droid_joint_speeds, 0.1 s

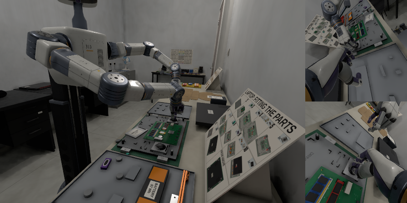R joints 65 2 -82 61 90 -54 -42, 539 152 22, -1 0 -100, -3 100 1, 3, tips 15 39 123, 23 56 125, 6 57 125, -10 40 65, -21 39 59. L joints 107 67 -132 96 -46 44 107, 494 323 91, 0 0 -100, -27 96 0, 34, tips 15 -13 109, 15 -80 110, 6 -44 75, -10 -40 66, -21 -39 60. Torso joints 712. Base. Camera 693 -665 380, -32 90 -30, 94 34 3

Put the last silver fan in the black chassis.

[0.00, 0.01, 0.00, 0.01, 0.00, 0.00, 0.00, 0.87, 0.000, -0.021, 0.001, 0.002, 0.009, -0.003, 0.000, 0.011, -0.004, 0.000, 0.000, 0.000, 0.000, 0.000, 0.000, 0.01, 0.00, 0.00, 0.01, -0.01, 0.00, 0.01, 0.65, 0.000, 0.000, 0.000, 0.000, 0.000, 0.000, 0.000, 0.000, 0.000, 0.000, 0.000, 0.000, 0.000, 0.000, 0.000, 0.000, 0.000, 0.000, 0.00]
